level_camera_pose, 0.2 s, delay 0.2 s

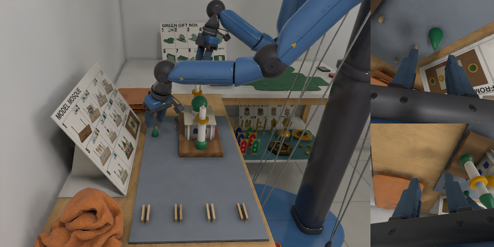R 77 363 1129, -22 97 -14, 53 0 -85, 39. L -107 501 872, -23 94 25, -74 0 -67, 44. Base. Camera 574, 1 51 86, 100 -2 0
R519591532478597486553500415039 L473625468477594525426500433044 B500500500

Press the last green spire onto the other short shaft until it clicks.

L473635468
